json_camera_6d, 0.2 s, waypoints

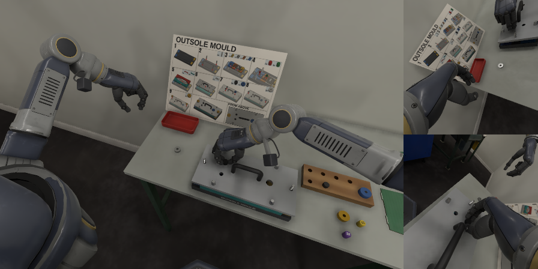R 77 82 628, -4 63 77, -98 -19 10, 11, tips 15 34 123, 24 61 125, 6 60 125, -10 42 57, -22 41 52. L -221 -91 649, 0 64 77, -91 33 -27, 24, tips 15 -27 125, 23 -66 125, 7 -66 125, -10 -40 66, -21 -39 59. Base. Camera 605, 0 -64 -77
{"right": {"position": [0.077, 0.082, 0.628], "rotation": [-0.215, 0.751, -0.624, -0.976, -0.193, 0.103], "gripper": 0.011, "thumb": [0.015, 0.034, 0.123], "index": [0.024, 0.061, 0.125], "middle": [0.006, 0.060, 0.125], "ring": [-0.010, 0.042, 0.057], "little": [-0.022, 0.041, 0.052]}, "left": {"position": [-0.221, -0.091, 0.649], "rotation": [0.422, 0.696, -0.581, -0.907, 0.327, -0.267], "gripper": 0.024, "thumb": [0.015, -0.027, 0.125], "index": [0.023, -0.066, 0.125], "middle": [0.007, -0.066, 0.125], "ring": [-0.010, -0.040, 0.066], "little": [-0.021, -0.039, 0.059]}, "base": [0.000, 0.000, 0.000]}

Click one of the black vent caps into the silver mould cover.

{"right": {"position": [0.078, 0.083, 0.629], "rotation": [-0.214, 0.751, -0.625, -0.976, -0.192, 0.104], "gripper": 0.000, "thumb": [0.015, 0.038, 0.123], "index": [0.023, 0.057, 0.124], "middle": [0.006, 0.058, 0.124], "ring": [-0.010, 0.042, 0.057], "little": [-0.021, 0.041, 0.052]}, "left": {"position": [-0.221, -0.091, 0.649], "rotation": [0.422, 0.696, -0.581, -0.907, 0.327, -0.267], "gripper": 0.024, "thumb": [0.015, -0.027, 0.125], "index": [0.023, -0.066, 0.125], "middle": [0.007, -0.066, 0.125], "ring": [-0.010, -0.040, 0.066], "little": [-0.022, -0.039, 0.059]}, "base": [0.000, 0.000, 0.000]}
